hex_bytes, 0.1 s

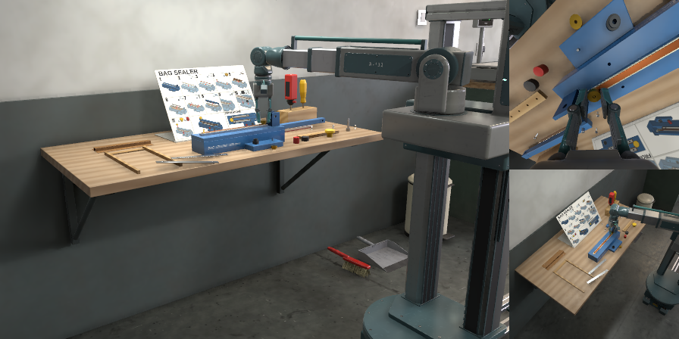R 29 316 1813, 0 100 0, -100 0 -6, 22. Base. Camera 1227, 0 27 96, 100 1 0

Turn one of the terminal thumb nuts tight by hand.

800800800800801AAEE41800800800
